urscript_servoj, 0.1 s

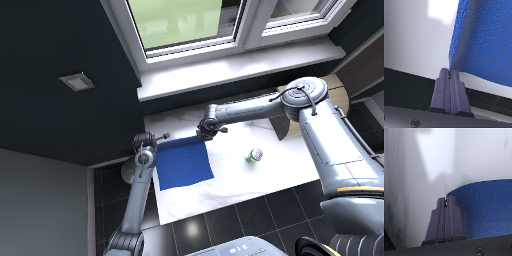R joints 77 23 -124 88 -45 -21 65, 471 -146 158, 20 -1 -98, -98 3 -20, 2. L joints 4 0 -20 89 17 -81 91, 479 129 158, 20 -1 -98, -98 3 -20, 2. Torso joints 771. Base. Head -14 69. Camera 214 -14 978, 35 -9 -93, -25 -97 0
servoj([1.3397, 0.4001, -2.1698, 1.5313, -0.7896, -0.3706, 1.1399]) # right
rq_move(248) # right
servoj([0.0697, -0.0066, -0.3564, 1.5464, 0.3027, -1.4169, 1.5948]) # left
rq_move(249) # left
set_torso([0.771])
set_base([0.000, 0.000, 0.0000])
set_head([-0.2519, 1.2000])

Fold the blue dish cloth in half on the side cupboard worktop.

servoj([1.3606, 0.4600, -2.1911, 1.7552, -0.7806, -0.6167, 1.2309]) # right
rq_move(255) # right
servoj([-0.0652, 0.1067, -0.4458, 1.7683, 0.3116, -1.3561, 1.6893]) # left
rq_move(254) # left
